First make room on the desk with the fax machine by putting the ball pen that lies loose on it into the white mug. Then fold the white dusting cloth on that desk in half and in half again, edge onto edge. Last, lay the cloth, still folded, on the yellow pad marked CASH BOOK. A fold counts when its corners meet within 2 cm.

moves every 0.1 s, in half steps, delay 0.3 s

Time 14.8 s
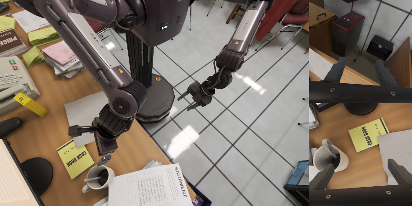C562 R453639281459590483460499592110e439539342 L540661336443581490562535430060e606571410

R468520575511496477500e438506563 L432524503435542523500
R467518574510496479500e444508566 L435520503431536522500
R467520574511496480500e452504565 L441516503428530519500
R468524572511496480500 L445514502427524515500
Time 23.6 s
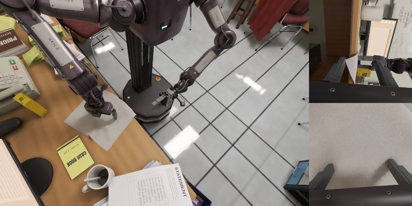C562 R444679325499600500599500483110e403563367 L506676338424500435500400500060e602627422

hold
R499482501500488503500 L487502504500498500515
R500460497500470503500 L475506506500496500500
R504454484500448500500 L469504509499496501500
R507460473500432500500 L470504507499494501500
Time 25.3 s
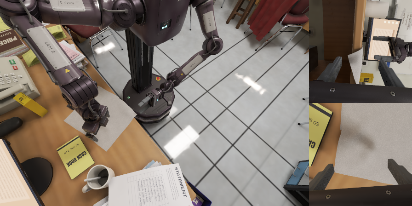C562 R449664301497600498504502600110e408566355 L487680336429500430500400500075e588637421

R508512466497424509500 L486498489
R508512466496424507500 L486498489
R508512466496426507500 L486498489
R508510469496432507500 L486498489
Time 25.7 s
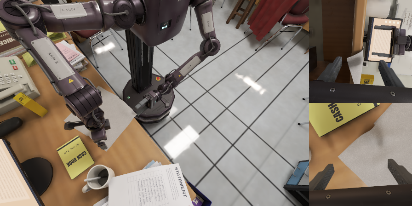C562 R450666294493600494454502589110e410571349 L484680333429500430500400500075e584638420

R506506483499458504500
R503500497499486501500 L497498500
hold
hold
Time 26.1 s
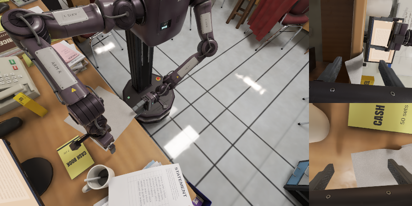C562 R452669287493599489416500554110e412574346 L481680330429500430500400500075e581639418

R499508504506504497460 L500498503500500500460
R497520506511506491460 L500496503500500500460
R499526507513506490460 L501496501500500500460
R497522506513506493460 L501498501499500499460
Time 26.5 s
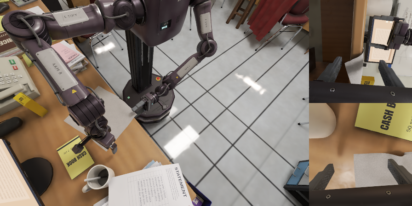C562 R452670287493599489414500552110e412575346 L481680330429500430500400500075e581639418

R499520507510504496467 L500498503499500499460
R499518504504502496500 L500498503500500500460
R499518504501502499500
R500514503
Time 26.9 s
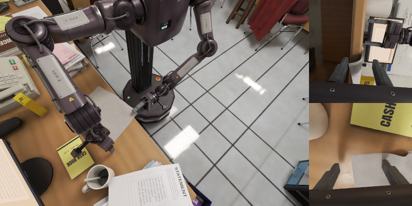C562 R452675287499600499417500556071e413578344 L481680330429500430500400500035e581638418

R500508503500500500500
hold
hold
hold
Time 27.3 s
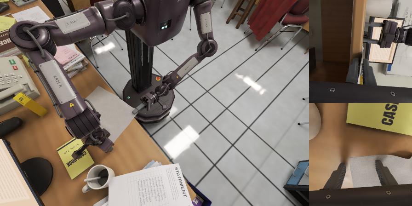C562 R452679288500600500417500556060e414580343 L481679330429500430500400500002e581638418

hold
R493502507499500499460
R485502513499500499460
R480502517500500500460
R480502517
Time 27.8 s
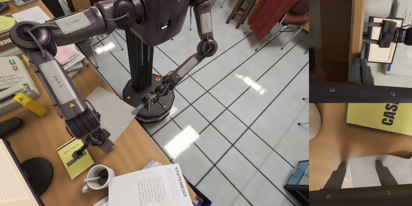C562 R452679288500600500417500556060e413579344 L481679330429500430500400500002e581638418

R482502516499500499490
R483502514499500499490
R490502510500500500490
R494502506500500500490
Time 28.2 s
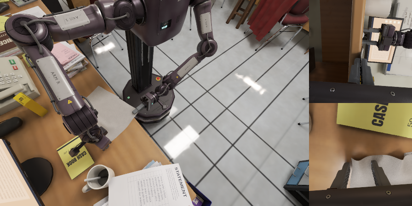C562 R447679291499600500417499556029e412574346 L481679330429500429500400500002e581638418

R499502504500500500490
R499502504500500500490
R500502503500500500495
R500502503500500500495
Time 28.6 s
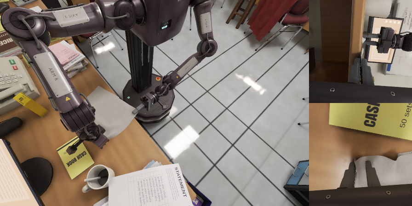C562 R445679292499600500417500556009e412572347 L481679330429500430500400500002e581638418

R500502503500500500495
hold
hold
hold
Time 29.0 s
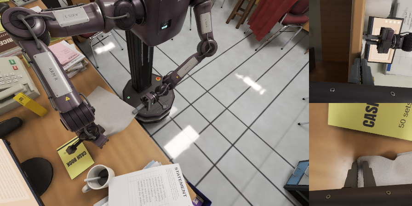C562 R445679292499600500417500556002e412572347 L481679330429500430500400500002e581638418

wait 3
R496484510497502497500 L499478504493500487500
R490464516494504497500 L494456506484502476500
R487450518493504499500 L490440510479504470500e528448466
R486448520491506497500e488460538 L490438513477504469500
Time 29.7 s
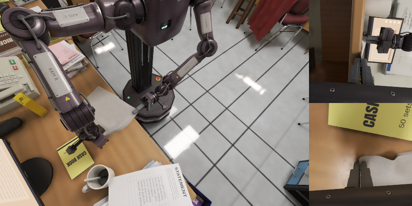C562 R445677293500600499418501557002e411571348 L481676330429502430494400504002e582637417

R485446519493506496500 L489434511477506469500
R482442519493506496500 L487434513476508468500
R480440520491508494500 L485430513473508468500
R480436523491508494500 L482426516473508468500
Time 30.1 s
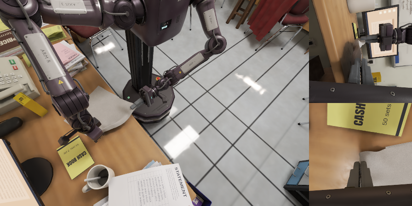C562 R442667296502600494420505560002e409560357 L479664332428506431474405519002e589625410

R478432523491506494500 L480422517473506468500e507426467
R476432521490508496500 L482420516473506468500e503420469
R480430517489508494500 L482418513473508468500
R483426514487508493500e495486568 L483416511470508468500
